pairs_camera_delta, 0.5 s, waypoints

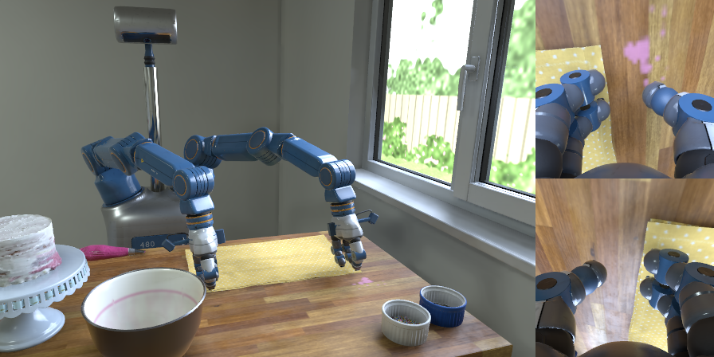R -135 224 870, 15 99 7, -25 -3 97, 30, tips 0 -27 116, 15 25 117, -15 25 118. L 211 204 960, 17 98 4, 25 0 -97, 30, tips 0 27 116, 15 -26 118, -15 -25 117. Camera 469, 1 -97 -23

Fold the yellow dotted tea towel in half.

R: position x=-4 y=-27 z=+5 grip=+1 thumb thumb_x=+0 thumb_y=+0 thumb_z=+0 index index_x=+0 index_y=+0 index_z=+0 middle middle_x=+0 middle_y=+0 middle_z=+1 | L: position x=-4 y=-27 z=+4 rotation rx=+0.0 ry=+0.0 rz=+0.1 thumb thumb_x=+0 thumb_y=+0 thumb_z=+0 index index_x=+0 index_y=+1 index_z=+1 middle middle_x=+1 middle_y=+0 middle_z=+0
